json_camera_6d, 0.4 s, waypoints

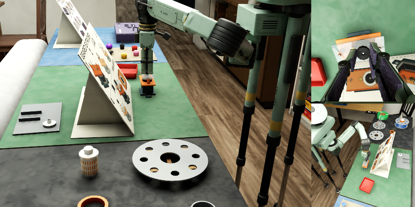R -32 -137 1370, -1 91 42, -5 42 -91, 25. Base. Camera 549, 1 -91 -41
{"arm": {"position": [-0.032, -0.137, 1.370], "rotation": [0.999, 0.033, -0.036, -0.046, 0.417, -0.908], "gripper": 0.025}, "base": [0.000, 0.000, 0.000]}

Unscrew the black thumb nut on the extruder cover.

{"arm": {"position": [-0.031, -0.136, 1.370], "rotation": [0.605, -0.324, 0.727, 0.796, 0.257, -0.548], "gripper": 0.015}, "base": [0.000, 0.000, 0.000]}
